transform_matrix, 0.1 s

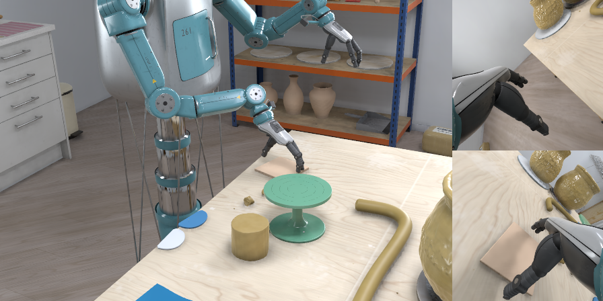R 442 -47 865, 0 0 -100, 96 -29 0, 96, tips 15 -27 114, 21 121 115, 4 121 116. L 475 357 1080, 0 0 -100, -100 0 0, 96, tips 15 12 123, 21 -106 124, 4 -106 125. Camera 1134 -1548 1664, -46 78 -41, 87 49 -4
right matrix: 0.290 0.957 -0.002 0.442 0.957 -0.290 -0.004 -0.047 -0.004 -0.001 -1.000 0.865; gripper: 0.096; thumb: 0.015 -0.027 0.114; index: 0.021 0.121 0.115; middle: 0.004 0.121 0.116
left matrix: 0.000 -1.000 -0.001 0.475 -1.000 0.000 -0.001 0.357 0.001 0.001 -1.000 1.080; gripper: 0.096; thumb: 0.015 0.012 0.123; index: 0.021 -0.106 0.124; middle: 0.004 -0.106 0.125

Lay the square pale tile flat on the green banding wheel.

right matrix: 0.290 0.957 0.001 0.442 0.957 -0.290 0.001 -0.048 0.002 0.001 -1.000 0.859; thumb: 0.015 -0.028 0.114
left matrix: 0.001 -1.000 -0.001 0.475 -1.000 -0.001 -0.001 0.357 0.001 0.001 -1.000 1.080
